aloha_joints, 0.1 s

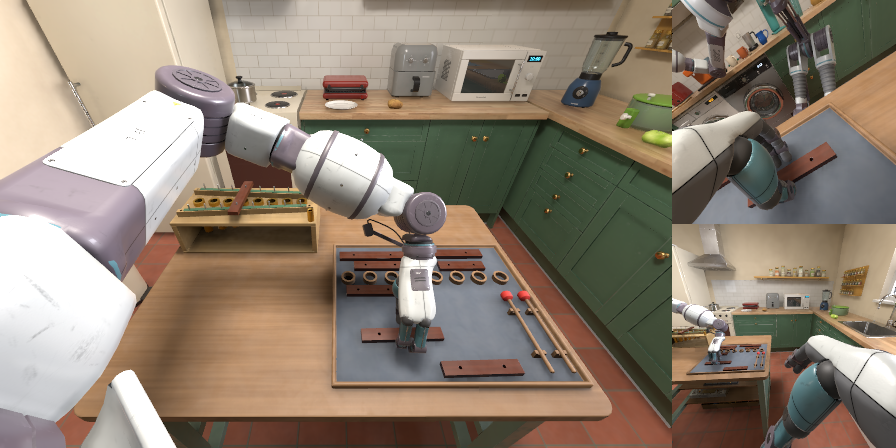R joints 14 58 64 111 117 -102 3, 401 -551 1152, -7 55 -83, 92 36 15, 119, tips 21 -13 152, 30 130 154, 6 130 155. L joints 128 48 -119 110 128 -64 -96, 549 152 836, 0 0 -100, 74 67 0, 31, tips 21 -32 153, 34 -83 155, 10 -84 155. Torso joints 406. Base. Head 40 38. Camera 212 56 1370, 60 51 -61, 65 -76 0
[2.229, 0.841, -2.084, 1.911, 2.235, -1.113, -1.667, 0.26, 0.021, -0.032, 0.153, 0.034, -0.083, 0.155, 0.010, -0.084, 0.155, 0.237, 1.011, 1.113, 1.939, 2.033, -1.773, 0.053, 1.00, 0.021, -0.013, 0.152, 0.030, 0.130, 0.154, 0.006, 0.130, 0.155, 0.406, 0.000, 0.000, 0.000, 0.705, 0.661]

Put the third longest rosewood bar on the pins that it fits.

[2.213, 0.837, -2.084, 1.906, 2.225, -1.103, -1.669, 0.26, 0.021, -0.032, 0.153, 0.033, -0.083, 0.155, 0.009, -0.084, 0.155, 0.237, 1.011, 1.114, 1.939, 2.034, -1.774, 0.053, 1.00, 0.021, -0.013, 0.152, 0.030, 0.130, 0.154, 0.006, 0.130, 0.155, 0.406, 0.000, 0.000, 0.000, 0.705, 0.662]
